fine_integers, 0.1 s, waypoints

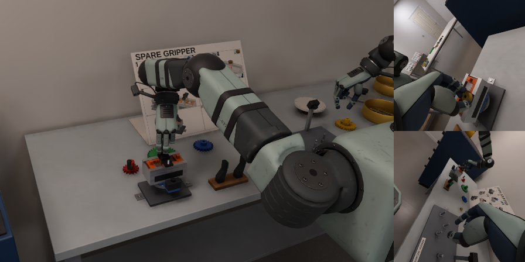R 430 -282 1018, 0 -1 -100, 42 91 -1, 10, tips 12 23 104, 12 56 105, 5 37 62, -8 34 55. L 518 260 948, -1 -1 -100, 94 -35 0, 15, tips 13 -24 104, 20 -52 105, 5 -50 105, -8 -35 47. Base. Camera -291 611 1520, 75 -42 -51, -46 -89 6
43037,-28163,101806,-6827,-30652,105,1017,1239,2330,10423,1244,5555,10522,508,3658,6183,-847,3356,5547,51762,26033,94767,25841,17843,-140,1457,1254,-2353,10427,2013,-5176,10519,503,-4963,10491,-818,-3485,4726,0,0,0

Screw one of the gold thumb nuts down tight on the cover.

43076,-28132,101793,-6828,-30649,111,1089,1245,2313,10425,1232,5625,10520,498,3671,6208,-846,3355,5557,51846,25987,94739,25689,18033,-96,12,1357,-3255,10149,1902,-4423,10292,496,-4560,10251,-817,-3532,4678,0,11,-7
